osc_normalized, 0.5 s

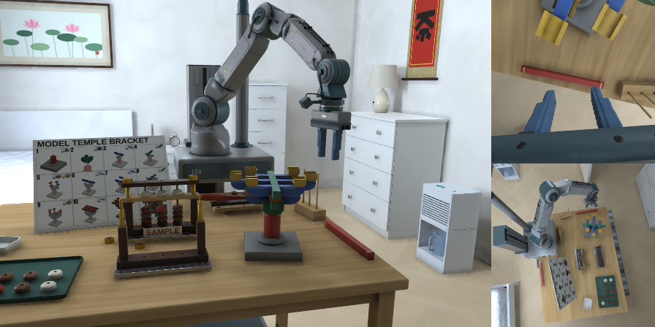R 525 264 1020, 0 -1 -100, -94 -33 0, 44. Base. Camera 1556 -215 1217, -95 22 -20, 23 97 1

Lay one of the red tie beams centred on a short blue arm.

[0.055, 0.238, -0.182, 0.004, 0.003, 0.561, 0.24, 0.000, 0.000, 0.000]
